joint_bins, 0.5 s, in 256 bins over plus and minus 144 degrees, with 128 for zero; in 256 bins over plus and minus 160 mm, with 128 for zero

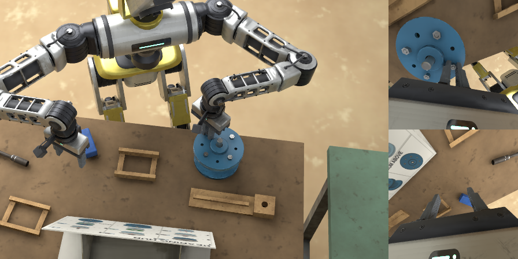R joints 87 68 -65 118 -80 111 -83, 362 -294 962, 0 0 -100, -72 -70 0, 65. L joints 88 40 -79 123 93 -98 24, 344 114 894, 0 -1 -100, -86 -50 0, 12. Torso joints 310. Base. Camera 1249 -288 2466, -50 20 -84, 28 96 6

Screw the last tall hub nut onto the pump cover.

128 128 128 128 128 128 128 150 127 128 129 128 127 128 78 0 129 128 128 128
